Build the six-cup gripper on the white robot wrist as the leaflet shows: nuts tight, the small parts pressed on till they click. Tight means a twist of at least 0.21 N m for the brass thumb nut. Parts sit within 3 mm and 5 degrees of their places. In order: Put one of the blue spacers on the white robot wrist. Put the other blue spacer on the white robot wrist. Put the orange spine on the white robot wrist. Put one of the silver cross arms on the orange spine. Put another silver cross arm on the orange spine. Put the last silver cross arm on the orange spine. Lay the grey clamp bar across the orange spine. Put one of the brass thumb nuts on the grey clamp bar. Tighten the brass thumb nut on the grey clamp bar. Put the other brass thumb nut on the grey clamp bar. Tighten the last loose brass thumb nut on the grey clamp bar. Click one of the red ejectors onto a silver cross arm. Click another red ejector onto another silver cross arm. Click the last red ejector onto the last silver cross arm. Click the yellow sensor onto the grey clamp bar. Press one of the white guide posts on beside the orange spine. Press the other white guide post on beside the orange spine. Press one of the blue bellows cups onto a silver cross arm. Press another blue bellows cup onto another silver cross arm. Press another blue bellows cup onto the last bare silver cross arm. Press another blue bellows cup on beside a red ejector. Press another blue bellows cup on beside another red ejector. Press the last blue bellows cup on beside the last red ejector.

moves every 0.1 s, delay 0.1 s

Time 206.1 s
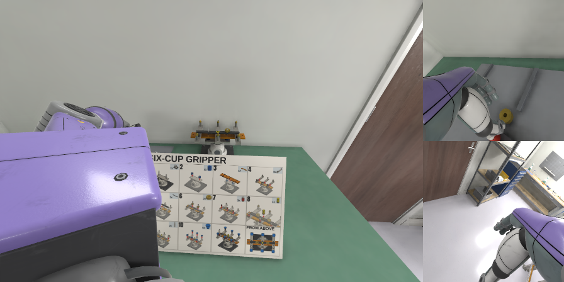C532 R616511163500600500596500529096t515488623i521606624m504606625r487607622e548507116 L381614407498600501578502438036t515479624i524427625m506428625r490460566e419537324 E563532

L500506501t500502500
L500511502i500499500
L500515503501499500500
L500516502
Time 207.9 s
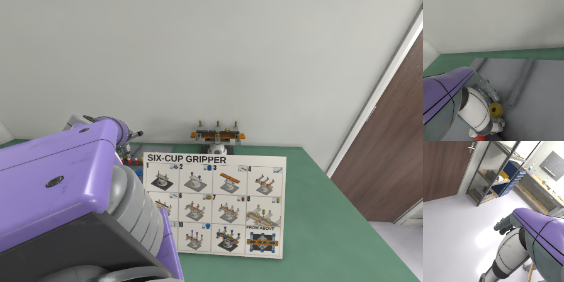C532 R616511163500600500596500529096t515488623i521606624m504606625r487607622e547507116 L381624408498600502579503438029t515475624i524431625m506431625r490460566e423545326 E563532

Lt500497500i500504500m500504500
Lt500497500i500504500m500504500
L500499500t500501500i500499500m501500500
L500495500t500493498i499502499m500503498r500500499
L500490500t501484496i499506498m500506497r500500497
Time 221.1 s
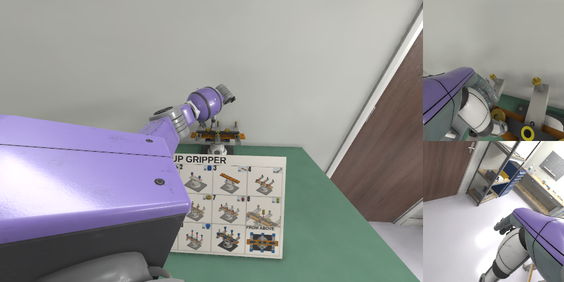C532 R616511163500600500596500529096t515488623i521606624m504606625r487607622e548507116 L495586425498600502572503431039t517483625i524430625m506429625r490460566e469546345 E563532

L489500499t498494499
L488499503t498493499
L489500506t499492499
L490500508t500491499
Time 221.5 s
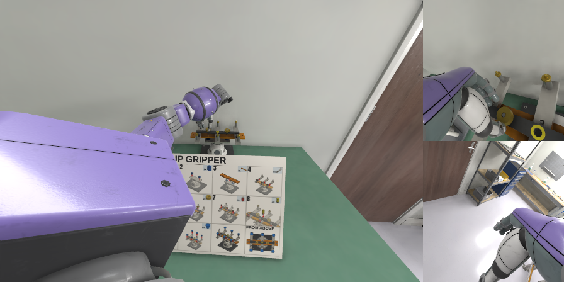C532 R616511163500600500596500529096t515488623i521606624m504606625r487607622e547507116 L491586424498600501573502431038t514482625i524430625m506429625r490460566e465545345 E563532

L494499510t503490499
L499499512t505490499
L503500512t506493499
L507501511501500500500t506496500
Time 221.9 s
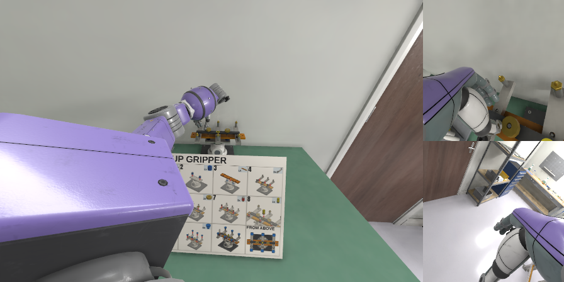C532 R616511163500600500596500529096t515488623i521606624m504606625r487607622e548507116 L489585427498600501573502432031t511475624i524430625m506429625r490460566e468545345 E563532

L510501509t507500501
L512501505t507503501
L511501502t503505501
L511501498t502507501
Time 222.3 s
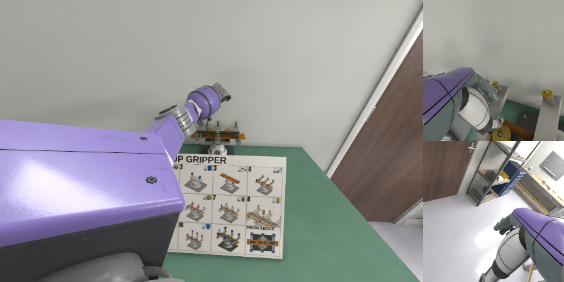C532 R616511163500600500596500529096t515488623i521606624m504606625r487607622e548507116 L491585430498600502573503432025t517469623i524430625m506429625r490460566e475545346 E563532

L510501496t501509502
L509501493t499511502
L507501490t497513502
L502501489t495512502
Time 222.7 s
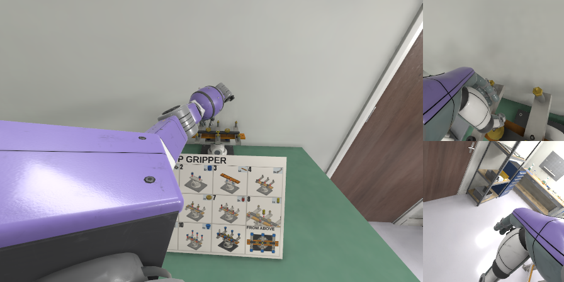C532 R616511163500600500596500529096t515488623i521606624m504606625r487607622e548507116 L495585429498600502573503432027t521471624i524430625m506429625r490460566e476545345 E563532

L498501489t493510501
L495500491t494504500
L493500492
L491500495t498497499
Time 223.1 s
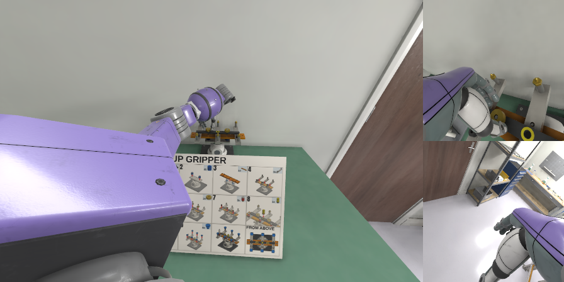C532 R616511163500600500596500529096t515488623i521606624m504606625r487607622e548507116 L495586425498600502573503432039t515484625i524430625m506429625r490460566e470546345 E563532

L490500497t501495499
L489500501t501494499
L491500505t502493500
L492500508t502493500
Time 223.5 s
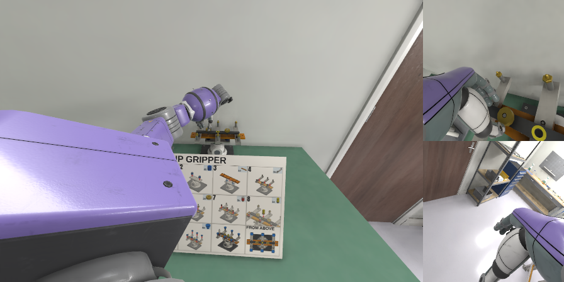C532 R616511163500600500596500529096t515488623i521606624m504606625r487607622e548507116 L491586424498600502573503432038t513482624i524430625m506429625r490460566e465546345 E563532

L494500511t503491500
L497501513t505489499
L501502513t508490499
L504502508t509493499
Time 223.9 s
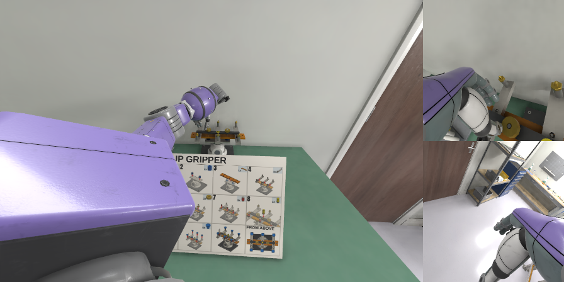C532 R616511163500600500596500529096t515488623i521606624m504606625r487607622e548507116 L489585427498600501573503432034t510478624i524430625m506429625r490460566e468545345 E563532

hold
Lt507502501
Lt504504501
Lt502506501
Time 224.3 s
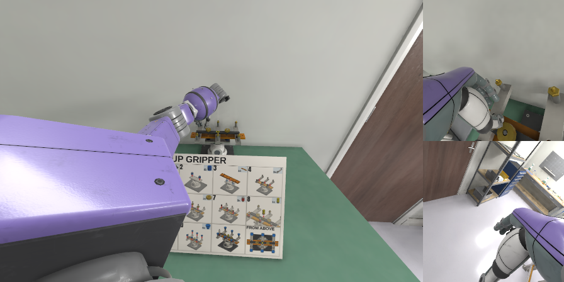C532 R616511163500600500596500529096t515488623i521606624m504606625r487607622e548507116 L489586429498600502573503432025t518470623i524430625m506429625r490460566e470545345 E563532

L505501502t500507501
L508501505t499508501
L512501504t498509502
L513500501t498510502
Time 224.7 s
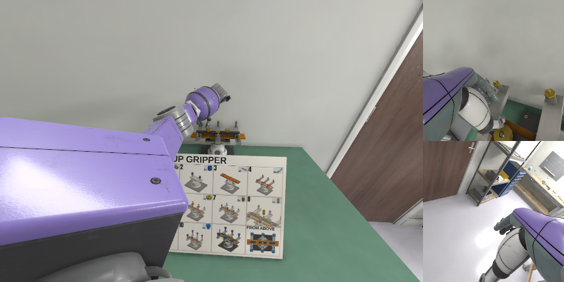C532 R616511163500600500596500529096t515488623i521606624m504606625r487607622e548507116 L491586430498600502573503432027t518471623i524430625m506429625r490460566e473545345 E563532

L513500497t498512502
L512500494t497515502
L509500491t495515501e494499500
L505500489t493512500
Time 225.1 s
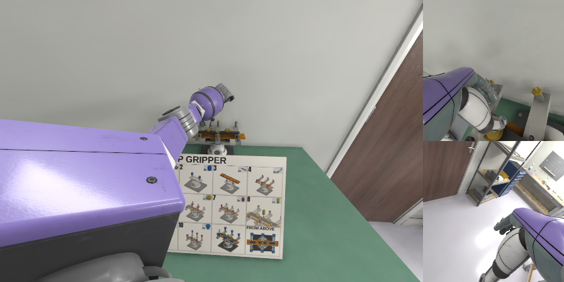C532 R616511163500600500596500529096t515488623i521606624m504606625r487607622e548507116 L495586429498600502573503432032t519476625i524430625m506429625r490460566e477545345 E563532

L501500489t494507500
L498500489t497500500
L495500491t501494500
L492500493t502492500
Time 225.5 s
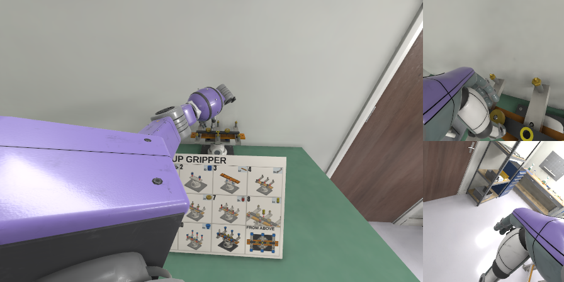C532 R616511163500600500596500529096t515488623i521606624m504606625r487607622e548507116 L495586425498600502573503432039t514483625i524430625m506429625r490460566e470546345 E563532

L490500496
L489499499t501495499
L488499502t500494499
L488500506t500492499
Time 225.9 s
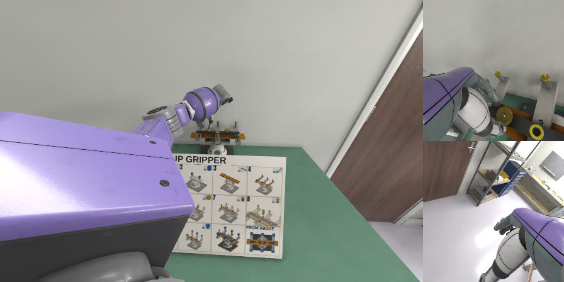C532 R616511163500600500596500529096t515488623i521606624m504606625r487607622e548507116 L492586423498600502573503431039t515483625i524430625m506429625r490460566e465545345 E563532

L491500509t500490499
L495500512t502489499
L500501513t505489499
L503501512
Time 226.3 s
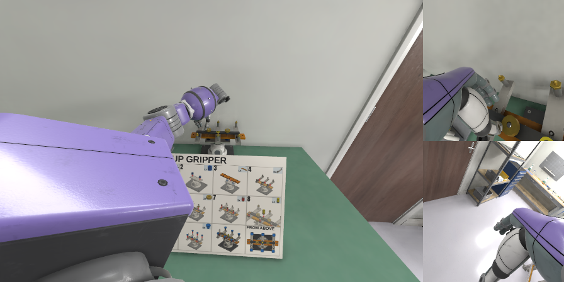C532 R616511163500600500596500529096t515488623i521606624m504606625r487607622e548507116 L489585427498600501573503432033t510477624i524430625m506429625r490460566e466545345 E563532

L508502510t507496499
L511502508t507500500
L511501504t505503501
L511500501t503506501
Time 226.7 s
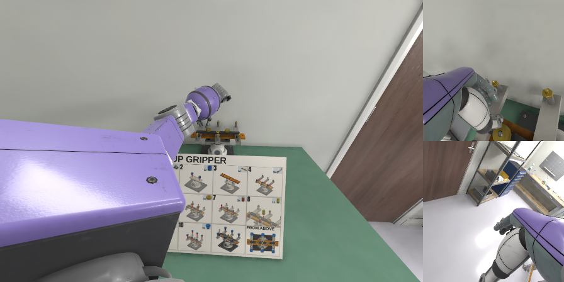C532 R616511163500600500596500529096t515488623i521606624m504606625r487607622e548507116 L491586430498600501573502432024t517469623i524430625m506429625r490460566e474545346 E563532

L511500498t501508502
L510501495t499509502
L508501492t497510502
L505501490t496510501
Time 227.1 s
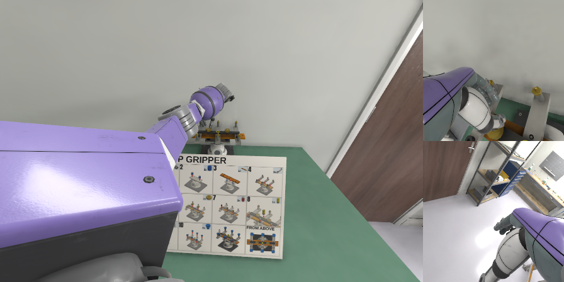C532 R616511163500600500596500529096t515488623i521606624m504606625r487607622e548507116 L496586429498600502573503432027t520472624i524430625m506429625r490460566e477545345 E563532

L500501489t494509501
L497500489t494507500
L494500491t495503500
L492500493t496500500
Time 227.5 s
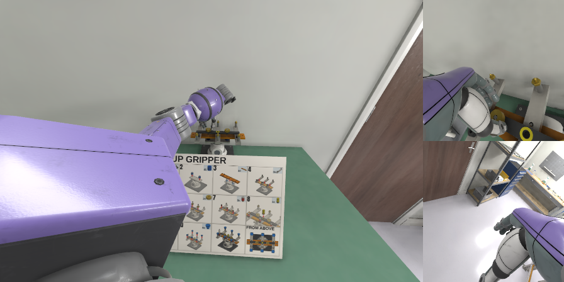C532 R616511163500600500596500529096t515488623i521606624m504606625r487607622e548507116 L496586425498600502573503432038t515482625i524430625m506429625r490460566e471546345 E563532

L490500496t499497500
L490500499t501495500
L490500503t502494500
L491500506t503493499
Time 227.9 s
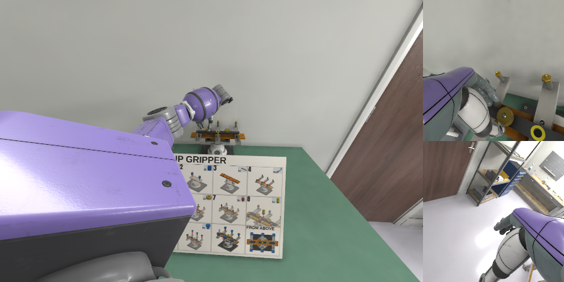C532 R616511163500600500596500529096t515488623i521606624m504606625r487607622e548507116 L492586424498600502573503432038t513482625i524430625m506429625r490460566e466546345 E563532

L493500509t503492499
L495500512t504490499
L499501513t506488499
L503502512t509489499
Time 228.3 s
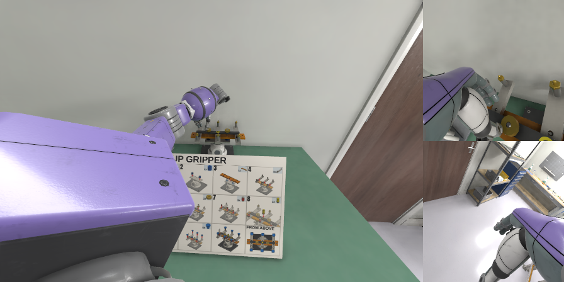C532 R616511163500600500596500529096t515488623i521606624m504606625r487607622e548507116 L489586427498600501573503432036t509480624i524430625m506429625r490460566e467545346 E563532

L508502511t510493499
L511501508t510498500
L512501504t505502501
L511500501t500505501
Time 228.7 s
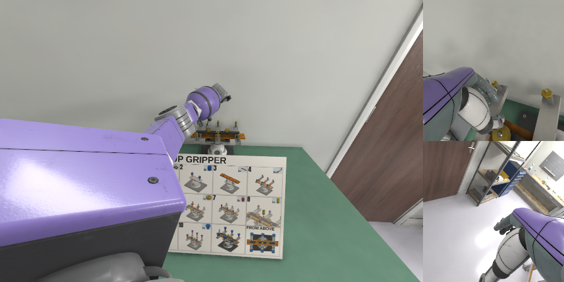C532 R616511163500600500596500529096t515488623i521606624m504606625r487607622e547507116 L491586430498600501573502432026t519470623i524430625m506429625r490460566e474545345 E563532

L511500498t498508502
L509501494t497508501
L507501491t496508501
L504501489t495508501
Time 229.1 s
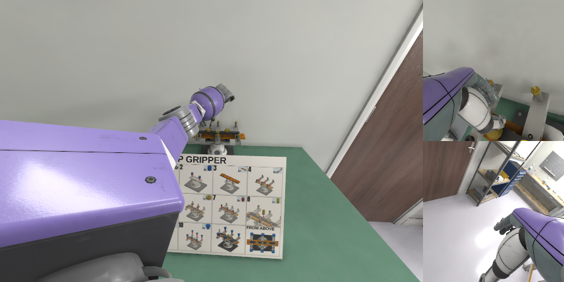C532 R616511163500600500596500529096t515488623i521606624m504606625r487607622e548507116 L495586429498600502573503432028t520472624i524430625m506429625r490460566e477545345 E563532

L500501488t494508501
L495501489t493506501
L492500491
L491500493t496499500
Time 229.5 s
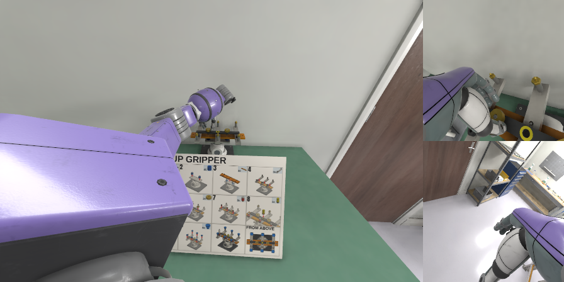C532 R616511163500600500596500529096t515488623i521606624m504606625r487607622e548507116 L495586425498600502573503432038t514482625i524430625m506429625r490460566e471547345 E563532

L490500496t499497499
L489500500t501496499
L490499504t502495499
L491500507
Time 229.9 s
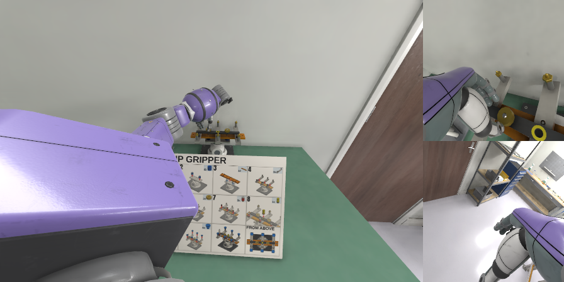C532 R616511163500600500596500529096t515488623i521606624m504606625r487607622e548507116 L491586424498600502573503432037t512481625i524430625m506429625r490460566e465546345 E563532

L494500509t503494500
L496501512t504492499
L500501512t507491499
L504501512t509492499
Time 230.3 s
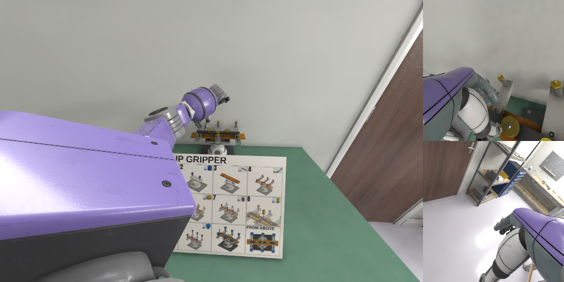C532 R616511163500600500596500529096t515488623i521606624m504606625r487607622e548507116 L489586427498600501573503432035t509479624i524430625m506429625r490460566e467546345 E563532

L509501509t510495500
L512501507t509499501
L513500503t507503502
L512500499t503506502
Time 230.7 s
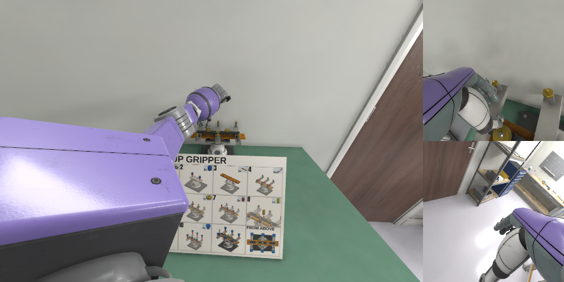C532 R616511163500600500596500529096t515488623i521606624m504606625r487607622e548507116 L492586430498600502573503432025t519470623i524430625m506429625r490460566e475545345 E563532

L511500496t501508502
L511500494t498510502
L509500491t496511501
L505500489t494510501
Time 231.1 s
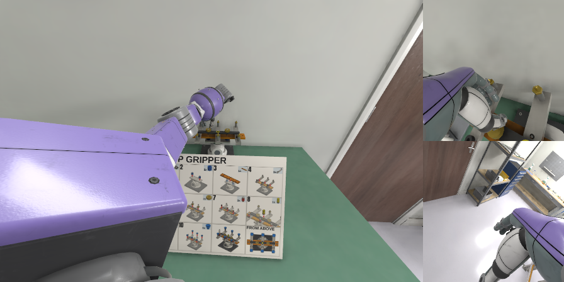C532 R616511163500600500596500529096t515488623i521606624m504606625r487607622e548507116 L495586429498600502573503432028t522472624i524430625m506429625r490460566e476546345 E563532

L500500489t493509500
L496500490t492506500
L497500494t494501500
Lt496498500
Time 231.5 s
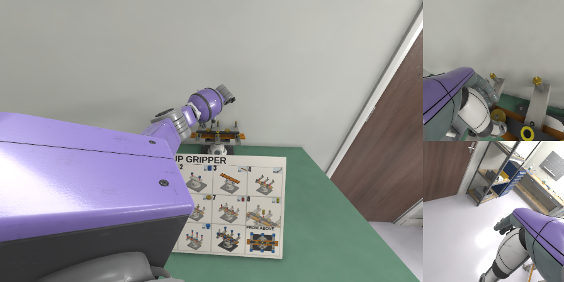C532 R616511163500600500596500529096t515488623i521606624m504606625r487607622e548507116 L495586425498600502573503432039t514483625i524430625m506429625r490460566e470547345 E563532

Lt499496500
L500500500t501495499
L500500499t502495499
L502502497t502495499e498497501
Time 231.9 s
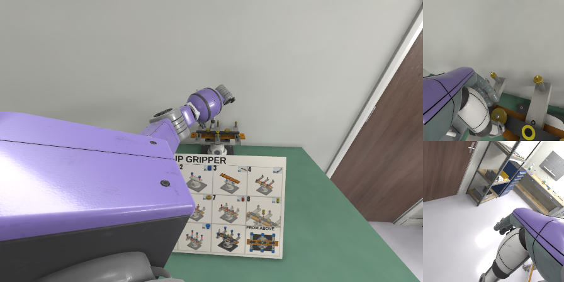C532 R616511163500600500596500529096t515488623i521606624m504606625r487607622e548507116 L495586425498600502573503432037t513481625i524430625m506429625r490460566e470547345 E563532

L505504495t502495499
L505504495t502495500
L503503497t501498500
L501502499t500501500
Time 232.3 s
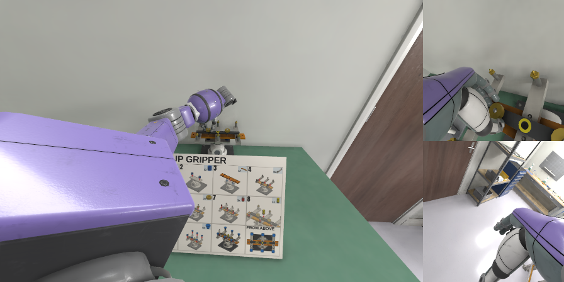C532 R616511163500600500596500529096t515488623i521606624m504606625r487607622e548507116 L497588423498600502573503432031t515476624i524430625m506429625r490460566e469547345 E563532

Lt500502500
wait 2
Lt500496500i500505500m500505500
hold
Li500505500m500505500
